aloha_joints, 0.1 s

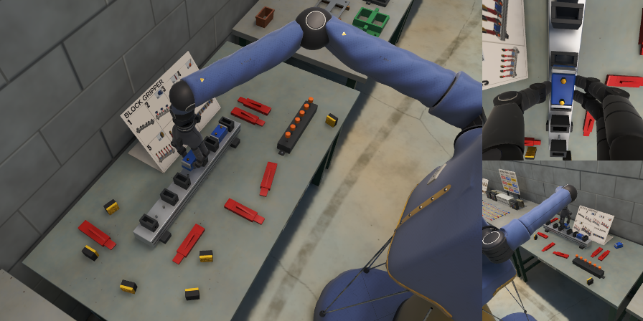R joints 102 3 -117 67 -71 21 -25, 912 78 162, 0 -1 -100, -100 0 0, 33, tips 0 -28 176, 15 28 178, -15 27 178. Torso joints 731. Base. Camera 320 740 1379, 29 -50 -82, -87 -50 0
[1.782, 0.049, -2.039, 1.161, -1.235, 0.364, -0.443, 0.22, 0.000, -0.028, 0.176, 0.015, 0.028, 0.178, -0.015, 0.027, 0.178, 0.731, 0.000, 0.000, 0.000]

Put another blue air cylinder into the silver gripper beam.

[1.756, 0.036, -2.039, 1.151, -1.217, 0.341, -0.432, 0.12, 0.000, 0.000, 0.164, 0.015, 0.004, 0.170, -0.015, 0.003, 0.170, 0.731, 0.000, 0.000, 0.001]
